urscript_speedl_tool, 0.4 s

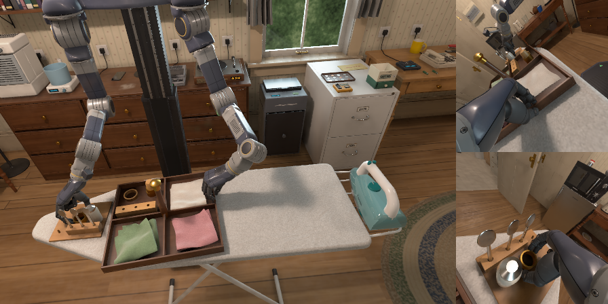R -548 744 580, 14 97 -22, -84 0 -54, 46, tips 15 16 124, 24 77 125, 6 77 125, -10 41 66, -22 39 60. L -87 743 673, -14 99 -1, 99 14 8, 1, tips 15 -39 124, 21 -55 126, 4 -55 126, -13 -54 122, -28 -51 108. Base. Camera 1649, -3 64 77, 100 5 0

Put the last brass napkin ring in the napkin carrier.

speedl(in_tool([0.000, 0.000, 0.000, 0.00, 0.00, 0.00]), a=5) # right
rq_move(165) # right
set_thumb([0.001, 0.014, -0.002]) # right
set_index([0.000, -0.004, 0.000]) # right
set_middle([0.000, -0.006, -0.001]) # right
set_ring([0.000, 0.000, -0.003]) # right
set_little([0.000, 0.000, 0.000]) # right
speedl(in_tool([0.000, 0.000, 0.000, 0.00, 0.00, 0.00]), a=5) # left
rq_move(255) # left
set_thumb([0.000, 0.000, 0.000]) # left
set_index([0.000, 0.000, 0.000]) # left
set_middle([0.000, 0.000, 0.000]) # left
set_ring([0.000, 0.000, 0.000]) # left
set_little([0.000, 0.000, 0.000]) # left
set_base([0.000, 0.000, 0.000])
